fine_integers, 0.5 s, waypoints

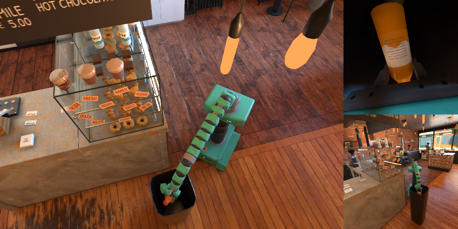R 914 -72 712, 51 -4 -86, 8 100 0, 55. Camera 1187 148 2467, -46 -28 -84, -50 86 -2
91448,-7177,71211,992,26051,-290,5503

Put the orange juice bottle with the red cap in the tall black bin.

91424,-7226,67970,992,26055,-288,4535
